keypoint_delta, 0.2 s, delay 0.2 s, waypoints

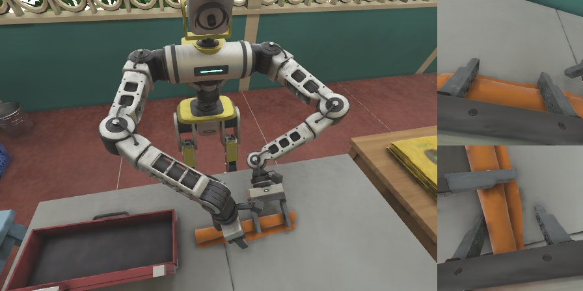R 75 619 197, 37 93 -8, 20 -17 -97, 69. L 178 612 213, 19 38 -90, -98 0 -21, 85. Base. Camera 646, 1 75 66, 100 -2 0

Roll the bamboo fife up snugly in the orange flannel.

R501500494501500496499502505 L504507483499501502499501501 B500500500
